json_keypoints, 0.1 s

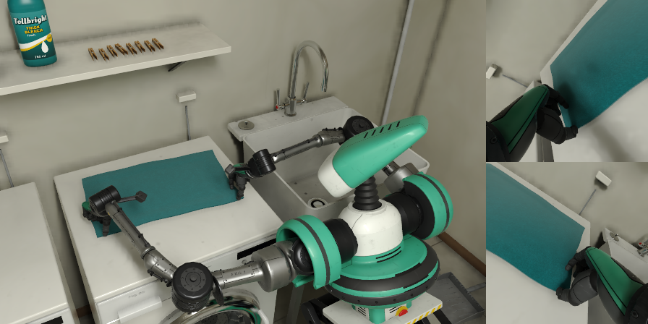R 516 198 18, 4 13 -99, 100 -7 3, 24, tips 15 20 125, 15 74 125, 6 43 74, -10 40 67, -21 39 60. L 553 630 17, 3 14 -99, -100 7 -2, 25, tips 15 -19 125, 15 -74 125, 6 -43 74, -10 -40 67, -21 -39 60. Camera -478 749 996, 69 -40 -60, -48 -88 3
{"right": {"points": [511.1, 182.0, 136.5, 493.8, 199.2, 16.9, 537.9, 196.0, 18.3], "thumb": [15.1, 19.5, 124.6], "index": [15.1, 74.1, 125.4], "middle": [6.1, 43.4, 74.5], "ring": [-9.7, 40.0, 66.6], "little": [-20.8, 39.2, 59.7]}, "left": {"points": [549.7, 613.0, 135.8, 531.0, 631.4, 16.6, 575.4, 628.4, 17.5], "thumb": [14.8, -19.1, 124.6], "index": [15.0, -74.1, 125.4], "middle": [6.1, -43.3, 74.4], "ring": [-9.9, -40.0, 66.6], "little": [-20.9, -39.2, 59.6]}}

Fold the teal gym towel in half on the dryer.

{"right": {"points": [511.8, 182.4, 132.3, 493.9, 199.4, 12.8, 538.4, 196.2, 14.0], "thumb": [15.2, 19.2, 124.7], "index": [14.6, 74.5, 125.5], "middle": [6.0, 43.2, 74.8], "ring": [-9.8, 40.0, 66.7], "little": [-20.5, 39.2, 59.7]}, "left": {"points": [550.0, 614.2, 131.2, 530.7, 632.5, 12.0, 575.6, 629.5, 12.8], "thumb": [15.2, -18.9, 124.7], "index": [14.5, -74.5, 125.5], "middle": [6.0, -43.2, 74.8], "ring": [-10.7, -40.1, 66.1], "little": [-20.5, -39.2, 59.7]}}
